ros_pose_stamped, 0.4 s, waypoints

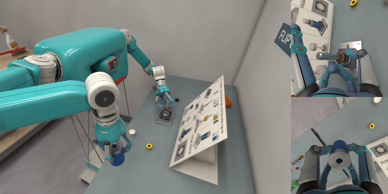R 399 -345 1081, 1 0 -100, 93 37 1, 44, tips 0 -28 123, 28 0 123, 0 29 122, -29 0 123. L 422 86 933, 49 -55 -68, -74 -68 2, 36, tips 0 25 123, 98 0 106, 0 -25 124, 17 0 79. Base. Camera 611 -556 1481, -36 73 -58, 90 44 0
right_pose: {position: {x: 0.3988, y: -0.3448, z: 1.0806}, orientation: {x: 0.563, y: 0.827, z: 0.005, w: 0.005}}
right_gripper: {position: 0.0441}
right_thumb: {thumb_x: 0.0000, thumb_y: -0.0280, thumb_z: 0.1227}
right_index: {index_x: 0.0284, index_y: 0.0000, index_z: 0.1231}
right_middle: {middle_x: 0.0000, middle_y: 0.0295, middle_z: 0.1225}
right_ring: {ring_x: -0.0291, ring_y: 0.0000, ring_z: 0.1228}
left_pose: {position: {x: 0.4223, y: 0.0857, z: 0.9335}, orientation: {x: 0.841, y: -0.364, z: 0.362, w: 0.169}}
left_gripper: {position: 0.0363}
left_thumb: {thumb_x: 0.0000, thumb_y: 0.0247, thumb_z: 0.1232}
left_index: {index_x: 0.0984, index_y: 0.0000, index_z: 0.1061}
left_middle: {middle_x: 0.0000, middle_y: -0.0250, middle_z: 0.1237}
left_ring: {ring_x: 0.0172, ring_y: 0.0000, ring_z: 0.0791}
base: {forward: 0.0000, left: 0.0000, turn_left: 0.000}

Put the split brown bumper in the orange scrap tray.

right_pose: {position: {x: 0.3986, y: -0.3447, z: 1.0813}, orientation: {x: 0.563, y: 0.827, z: 0.005, w: 0.005}}
right_gripper: {position: 0.0292}
right_thumb: {thumb_x: 0.0000, thumb_y: -0.0159, thumb_z: 0.1184}
right_index: {index_x: 0.0104, index_y: -0.0020, index_z: 0.1161}
right_middle: {middle_x: -0.0010, middle_y: 0.0125, middle_z: 0.1165}
right_ring: {ring_x: -0.0111, ring_y: -0.0020, ring_z: 0.1168}
left_pose: {position: {x: 0.4239, y: 0.0835, z: 0.9311}, orientation: {x: 0.841, y: -0.364, z: 0.362, w: 0.169}}
left_gripper: {position: 0.0295}
left_thumb: {thumb_x: 0.0000, thumb_y: 0.0197, thumb_z: 0.1232}
left_index: {index_x: 0.0983, index_y: 0.0000, index_z: 0.1058}
left_middle: {middle_x: 0.0000, middle_y: -0.0200, middle_z: 0.1237}
left_ring: {ring_x: 0.0171, ring_y: 0.0000, ring_z: 0.0797}
base: {forward: 0.0002, left: 0.0000, turn_left: 0.000}
